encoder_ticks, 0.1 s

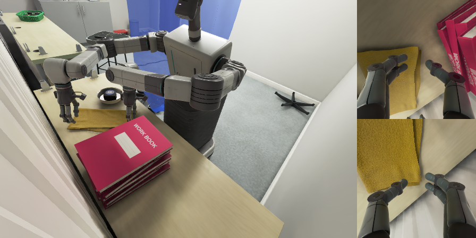R joints 99 32 -77 85 81 -88 2, 748 -161 69, 9 11 -99, 66 74 14, 36, tips 0 -27 145, 12 26 147, -12 26 147. L joints 120 18 -103 95 -91 87 125, 543 8 68, 15 16 -97, 65 73 22, 36, tips 0 27 146, 12 -26 147, -12 -26 147. Torso joints 117. Camera 832 559 633, -57 -48 -67, -71 70 11
3170,2415,1167,3011,2969,1044,2076,36,0,-27,145,12,26,147,-12,26,147,3413,2250,878,3130,1018,3037,3470,36,0,27,146,12,-26,147,-12,-26,147,117

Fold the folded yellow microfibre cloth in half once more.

3167,2421,1172,3015,2971,1045,2103,36,0,-27,145,12,26,147,-12,26,147,3418,2249,882,3137,1019,3039,3478,36,0,27,146,12,-26,146,-12,-26,147,117
